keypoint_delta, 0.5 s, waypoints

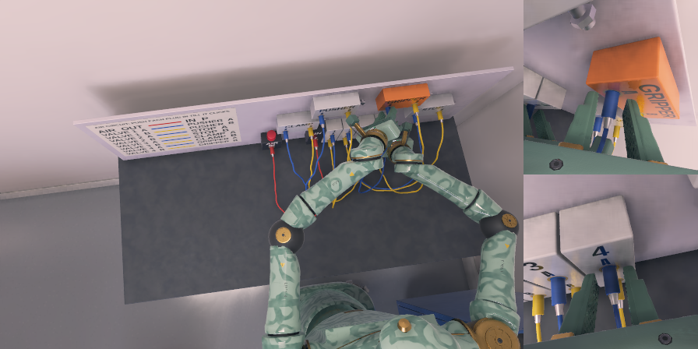R 410 1190 422, -10 71 70, 99 1 14, 27. L 365 996 415, 46 44 77, 62 -78 7, 27. Base. Camera 1305, 0 97 23, 100 0 0

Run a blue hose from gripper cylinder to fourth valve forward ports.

R499482431514494513533485509 L467465439506495500494509499 B500500500
